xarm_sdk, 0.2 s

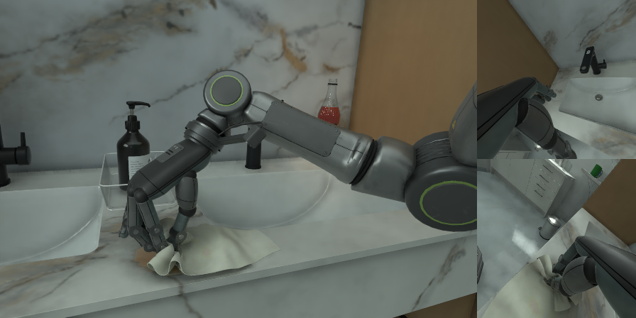R 521 -285 839, -2 2 -100, 58 82 0, 0, tips 17 46 148, 26 60 150, 5 60 148, -15 57 145, -33 105 130. L 706 -62 1215, 0 0 -100, -100 0 0, 114, tips 18 13 147, 25 -124 148, 5 -124 149, -15 -125 145, -33 -123 122. Camera 259 51 1085, 39 -89 -25, -91 -41 4
right.set_servo_cartesian([521.3, -284.7, 838.5, 179.8, -1.6, 144.8])
right.set_gripper_position(0)
right.move_thumb(16.5, 46.0, 147.8)
right.move_index(25.5, 60.1, 149.6)
right.move_middle(5.0, 60.0, 148.1)
right.move_ring(-15.0, 56.9, 145.0)
right.move_little(-33.0, 105.4, 130.2)
left.set_servo_cartesian([706.2, -61.6, 1214.7, 179.9, 0.1, -90.0])
left.set_gripper_position(850)
left.move_thumb(17.9, 12.6, 147.0)
left.move_index(25.1, -124.1, 148.4)
left.move_middle(4.8, -124.5, 149.1)
left.move_ring(-14.9, -125.3, 144.6)
left.move_little(-33.4, -123.0, 122.4)

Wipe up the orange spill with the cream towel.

right.set_servo_cartesian([497.6, -263.1, 835.5, 179.9, -1.9, 144.8])
right.move_thumb(22.3, 83.2, 129.4)
right.move_index(22.4, 37.5, 138.9)
right.move_middle(5.8, 51.2, 143.3)
right.move_little(-32.3, 105.5, 130.2)
left.set_servo_cartesian([706.4, -61.2, 1214.5, 179.9, 0.1, -90.0])
